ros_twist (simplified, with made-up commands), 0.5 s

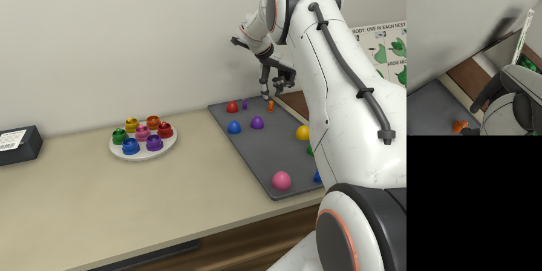R 666 -540 78, 0 1 -100, -9 -100 -1, 17, tips 22 39 177, 22 94 178, 9 61 105, -14 57 94, -30 55 84. Base. Camera 42 215 521, 70 -47 -55, -59 -81 -6

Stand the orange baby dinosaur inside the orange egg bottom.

twist: {linear: {x: 0.001, y: -0.002, z: -0.026}, angular: {x: 0.00, y: 0.00, z: 0.00}}
gripper: {position: 0.017}
thumb: {thumb_x: 0.000, thumb_y: 0.000, thumb_z: 0.000}
index: {index_x: 0.000, index_y: 0.000, index_z: 0.000}
middle: {middle_x: 0.000, middle_y: 0.000, middle_z: 0.000}
ring: {ring_x: 0.000, ring_y: 0.000, ring_z: 0.000}
little: {little_x: 0.000, little_y: 0.000, little_z: 0.000}
cmd_vel: {linear: {x: 0.000, y: 0.000}, angular: {z: 0.000}}
